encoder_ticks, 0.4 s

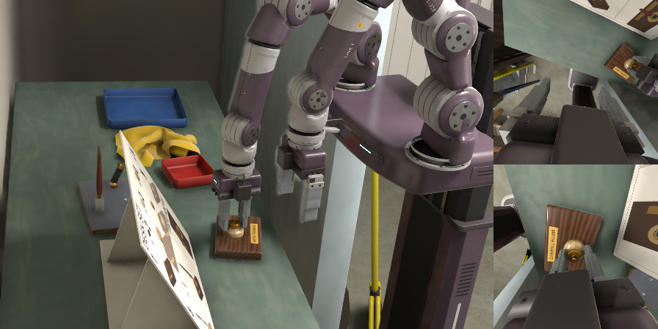R joints -25 38 38 89 1 15 -66, 391 -31 902, 0 1 -100, 100 1 0, 34. L joints -3 15 13 127 0 24 3, 352 173 1068, 0 0 -100, 0 -100 0, 94. Torso joints 825. Base. Camera 1005 1367 1847, -37 -81 -46, -92 37 8
1760,2480,2480,3060,2057,2215,1297,34,2011,2221,2200,3495,2046,2324,2086,94,825,0,0,2048

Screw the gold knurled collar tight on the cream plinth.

1755,2479,2485,3056,2050,2216,679,34,2011,2221,2200,3495,2046,2324,2086,94,825,0,0,2048
